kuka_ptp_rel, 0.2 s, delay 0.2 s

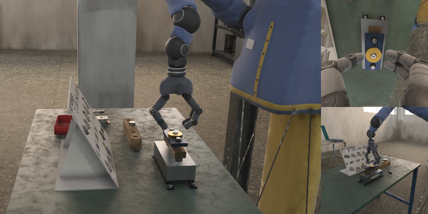R joints 122 -6 -122 102 -47 26 30, 624 227 164, -5 1 -100, -98 19 5, 53, tips 0 -39 166, 15 37 164, -15 37 164. Torso joints 725. Base. Camera 1184 1356 604, -39 -88 -29, -92 39 5

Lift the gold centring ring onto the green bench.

PTP_REL {A1 -0.55, A2 -0.39, A3 -0.20, A4 -0.50, A5 0.03, A6 -0.28, A7 -0.11}
GRIP(38.0)
SET_thumb({thumb_x 0.0, thumb_y 10.4, thumb_z -0.2})
SET_index({index_x 0.0, index_y -8.9, index_z -2.1})
SET_middle({middle_x 0.0, middle_y -8.9, middle_z -2.1})
